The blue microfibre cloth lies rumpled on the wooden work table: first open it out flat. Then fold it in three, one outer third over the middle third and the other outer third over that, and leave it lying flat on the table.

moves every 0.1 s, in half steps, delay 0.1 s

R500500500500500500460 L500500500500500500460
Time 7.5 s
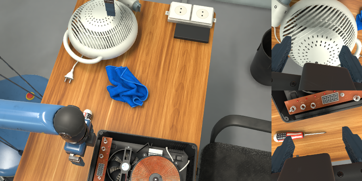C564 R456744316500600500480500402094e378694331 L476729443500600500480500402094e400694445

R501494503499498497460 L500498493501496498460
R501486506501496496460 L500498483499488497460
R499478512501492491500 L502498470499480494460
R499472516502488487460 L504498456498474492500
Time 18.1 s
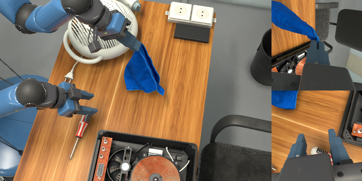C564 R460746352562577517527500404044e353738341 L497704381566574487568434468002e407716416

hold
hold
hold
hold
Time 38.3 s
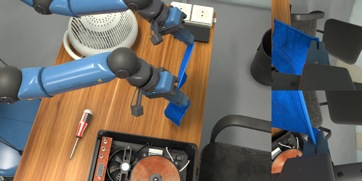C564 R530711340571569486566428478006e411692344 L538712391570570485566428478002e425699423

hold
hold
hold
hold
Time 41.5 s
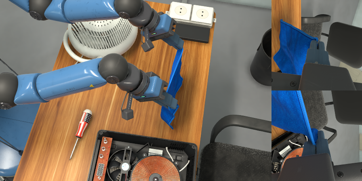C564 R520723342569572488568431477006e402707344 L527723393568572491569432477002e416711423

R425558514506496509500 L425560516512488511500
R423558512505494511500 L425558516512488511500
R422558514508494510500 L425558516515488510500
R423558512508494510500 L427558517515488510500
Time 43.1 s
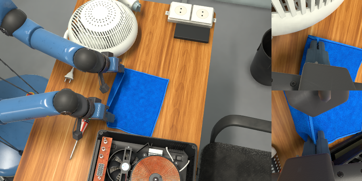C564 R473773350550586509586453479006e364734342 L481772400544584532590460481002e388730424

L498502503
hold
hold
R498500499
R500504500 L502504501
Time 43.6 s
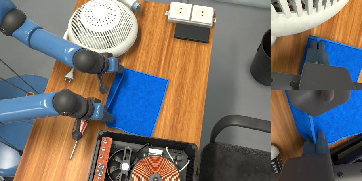C564 R472774350549587509586453479006e364734342 L480773400543584532590461482002e387731424

R502508501 L503506499
R502508501
R502504501
R506506499502498501500 L500502500502498501500
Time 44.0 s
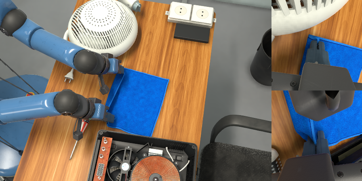C564 R473775351549587509586453479006e364734342 L480774400543584532590461482002e388730424

R509504497502494501500 L502502501502494501500
R515502496502492501500 L506502502500492500500
R521502495500492500500 L507502500500490500500
R523500494500490500500 L507500500502488501500
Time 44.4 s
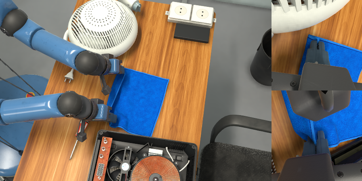C564 R475775350549587512587454483006e367733342 L481774400542584534591461486002e389730423

R521498495500488500500 L507500500502488501500
R518498495502490501500 L506502502500490500500
R514498497502492501500 L503500502500492500500
L501500503
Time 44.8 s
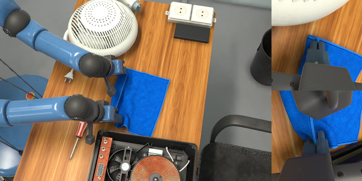C564 R480775350547587515588454489006e372731341 L483774400539584537592461493002e392727421

R501500498
hold
hold
hold
R508484496499502497500 L513486499499502497500
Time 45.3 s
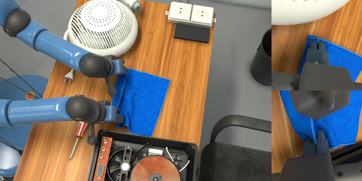C564 R481774350547587516588454490006e374730340 L483774400538584538592461494002e393727420

R522466493499502494500 L528468498498504496500
R537448492497504493500 L544448496495506494500
R548434490497506493500 L558436497491508492500
R556428490496506492500 L564430496491508492500
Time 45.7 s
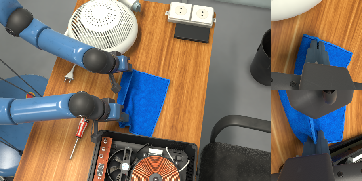C564 R487766349551585513586450489006e377728341 L490766399543584533590457491002e396725420

R557426488496506492500 L563428493492510490500
R555426487497508491500 L566428490491510489500
R556426486495508489500 L568430489489512488500
R559430485494508488500 L572434491489514485500
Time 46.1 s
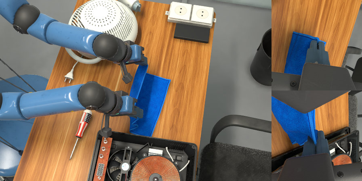C564 R500750346557582507582444486006e387721341 L504751396552582524586450488002e404720419

R561432486495508487500 L572438491489514485500
R562434487495510487500 L572438491487514486500
R564436488493510485500 L572434491486514485500
R564436488493510485500 L572434491487514484500
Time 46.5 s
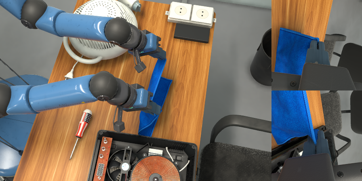C564 R516734343566575498574435484006e400710342 L522735394563577508577439484002e414711420

R562434487495510487500 L569432492487516484500
R564432488495508487500 L569430492487516484500
R562434487494508488500 L569432492487514484500
R554442489494508488500 L561440493489512488500
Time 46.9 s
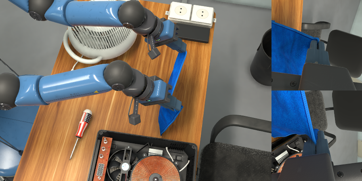C564 R528722341571570491568428482006e407700343 L536723392571571495569430482002e421704421

R542454492495506489500 L546452493491510489500
R529466493497504493500 L534464497494508491500
R518476495499504494500 L523474499495506494500
R508488498 L511484498
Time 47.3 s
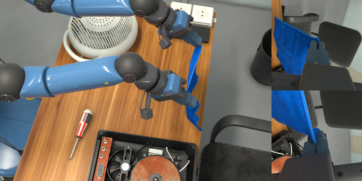C564 R537713340575565486562424482006e414688344 L545713391575565486563424482002e427696422

hold
hold
hold
hold
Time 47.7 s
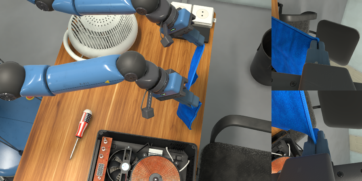C564 R538712340575564485561423481006e414687344 L546712391575564485562424482002e428694423

hold
hold
hold
hold
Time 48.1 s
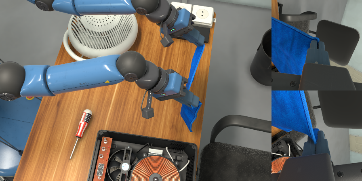C564 R538712340575564485561423481006e414687344 L546712391575564485562424482002e428694423

hold
hold
hold
hold
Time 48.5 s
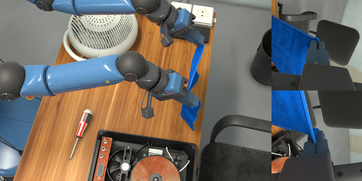C564 R538712340575564485561423481005e414687344 L546712391575564485562424482002e428694423

hold
hold
hold
hold
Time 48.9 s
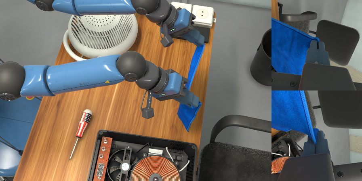C564 R538712340575564485561423481005e414687344 L546712391575564485562424482002e428694423

hold
hold
hold
hold
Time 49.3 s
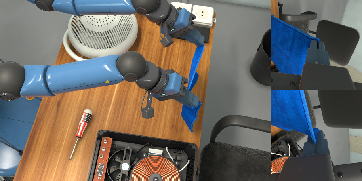C564 R538712340575564485561423481005e414687344 L546712391575564485562424482002e428694423

hold
hold
hold
hold
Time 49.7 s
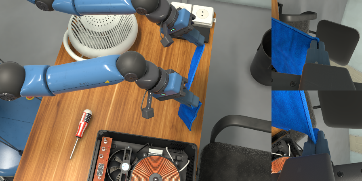C564 R538712340575564485561423481005e414687344 L546712391575564485562424482002e428694423

hold
hold
hold
hold
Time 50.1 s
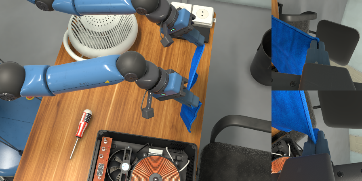C564 R538712340575564485561423481005e414687344 L546712391575564485562424482002e428694423

hold
hold
hold
hold
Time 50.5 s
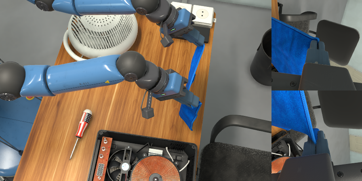C564 R538712340575564485561423481005e414687344 L546712391575564485562424482002e428694423

hold
hold
hold
hold
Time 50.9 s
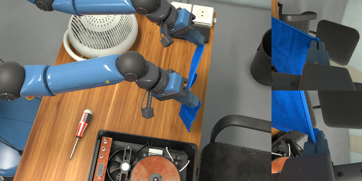C564 R538712340575564485561423481005e414687344 L546712391575564485562424482002e428694423

hold
hold
hold
hold
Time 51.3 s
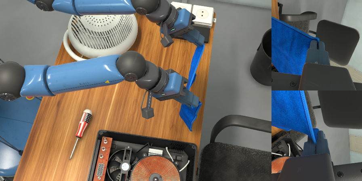C564 R538712340575564485561423481005e414687344 L546712391575564485562424482002e428694423

hold
hold
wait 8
R490516500 L491514503
R476534503501500503500 L477532506503498502500
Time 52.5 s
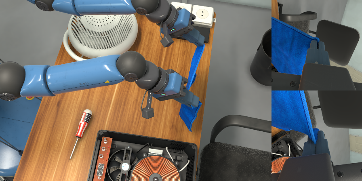C564 R537712340576564485561423481005e414687344 L546713391575564485562424482002e428694423

R461554507502498504500 L463552508505496503500
R450562509502498504500 L452560510505496506500
R440564509504498508500 L442564511510494510500
R434558510505496511500 L436560512513492514500
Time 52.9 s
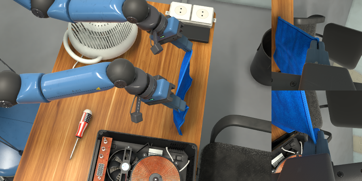C564 R528725341573567487564426481005e408699345 L537725393573568489566427481002e422704423

R431556508506496512500 L432558514513492514500
R431556508506496512500 L430556513514492515500
R433556509506496512500 L430556513516490516500
R434556510508496513500 L430554513516490516500
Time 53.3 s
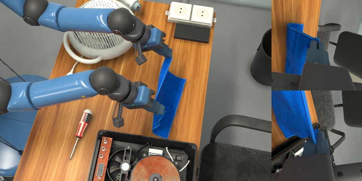C564 R513737344568573492571432480005e397712344 L521737395565576500574436479002e413714423

R433554509508496513500 L430554513515490517500
R433554509508496513500 L432556514515490517500
R431556508508496513500 L434556510516490516500
R431556505508494513500 L436558512516490516500
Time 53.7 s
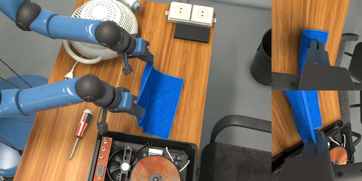C564 R498750346561579499577441478005e386722343 L506750397555583513583448478002e405720422

R429556507508494513500 L433560512516490519500
R430558510508496513500 L431560515516490519500
R430556510506496512500 L429558514516490516500
R430552510506496512500 L431554515514492515500
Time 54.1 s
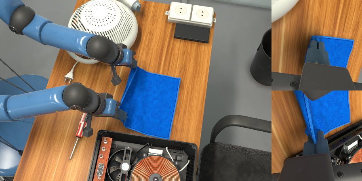C564 R483763348553585506583449478005e375729342 L491763399543587525590462479002e398725422

R438542508505498511500 L438544515511492512500
R449532506504498508500 L448536512509494508500
R463524504504498505500 L460526511507496507500
R473518501 L473518508505496506500
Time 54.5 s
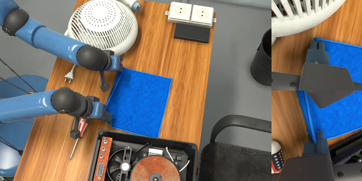C564 R470771350547588510587456478005e364734342 L478772401535588533593470480002e391729423

R487508498 L487510505
hold
hold
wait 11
R501496496502500501525 L502496504503500499528
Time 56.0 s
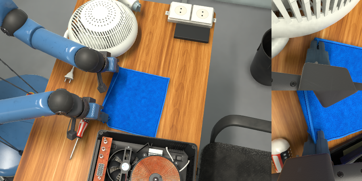C564 R467773351547588510587456478005e361735342 L476773401533588534594472481002e389730423

R501492496 L502492504
R502492497500500500500
R502494501 L500496500
R495484504 L494484498
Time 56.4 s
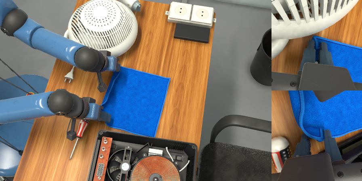C564 R467772350546588511587457478030e362735341 L476772402533588535594472481018e389730423

R488472506501500503500 L489472495499500502500
R488470506504500512500 L489470492494502508500
R491472506507500525500 L489474492490504518500
R494478505510500531500 L495480494490506522500
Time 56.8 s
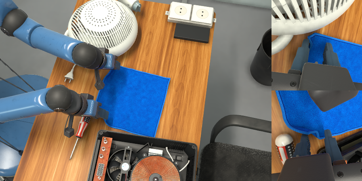C564 R465766352541591512590463478030e363735342 L473767401529590532595476481030e389730423

R497482505510498531500 L497484493490506522500
R497484505508498527500 L497488493489504519500
R497486505506500523500 L496490495491504516500
R495490504505500518500 L495490497495504511500
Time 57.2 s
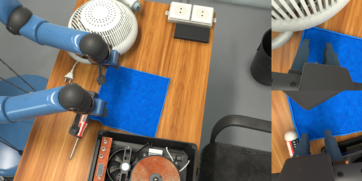C564 R464763353520596518596485477030e375730341 L473764399516596524597489478030e394727423

R496492502504500512500 L497492498495502507500
R499496502503500507500 L498496499497500505500
hold
hold
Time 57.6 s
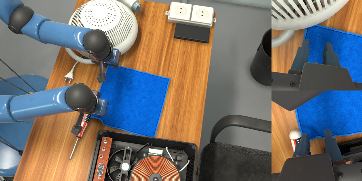C564 R464761353512597521597493476030e380727341 L472762399512597521597493477030e397725423

hold
R517502497496500495500
R536506493492502487500
R557510491488502479500
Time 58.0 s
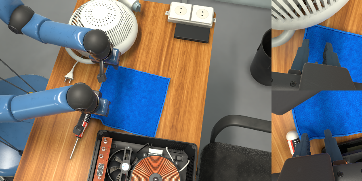C564 R467762353515597519597490476030e380726341 L472762399512597521597493477030e397725423

R573512490485502473500
R578510489483502469500
R578510486483504469500
R578514486484504470500
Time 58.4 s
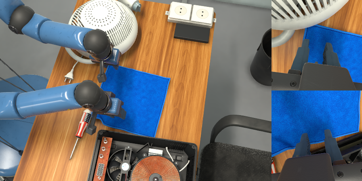C564 R482765350534594508592468477030e383724342 L472762399512597521597493477030e397725423

R574518488483504471500
R558528489489502478500
R542536492493502485500
R527530492494502491500
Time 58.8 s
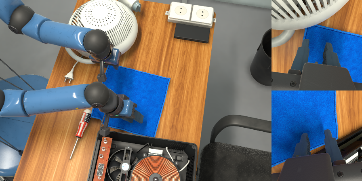C564 R498771348551586498584449479030e388721344 L472762399512597521597493477030e397725423

R518520495
R508510498499500497500
hold
hold
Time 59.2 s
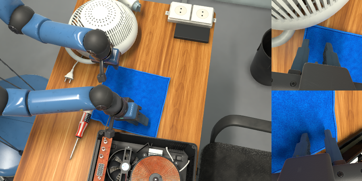C564 R500774347553585496582447479030e390719344 L472762399512597521597493477030e397725423

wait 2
R504504498500498500500
R508504498
R514504497500496500500
R518502495500494500500
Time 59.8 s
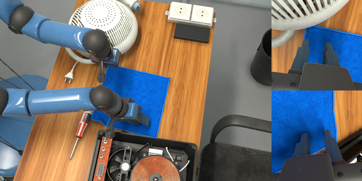C564 R501774347554584497582447480030e390719344 L472762399512597521597493477030e397725423

R519504496500494500500
R518504498500494500500
R513504499500494500500
R508504498
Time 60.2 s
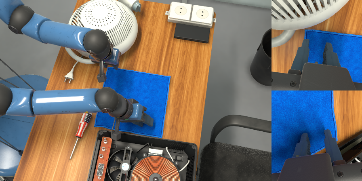C564 R505774347554584499583447484030e394715343 L472762399512597521597493477030e397725423

hold
hold
hold
R496492499 L498502499
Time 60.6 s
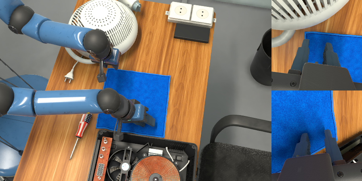C564 R506774346554584500583447485030e396714343 L472762399512597521597493477030e397725423

R487480501502500501500 L497504498502498501500
R473466501504498505500 L498504496501496503500
R454462500505498513500 L496504495499496504500
R440476499508498523500 L496506495499496504500
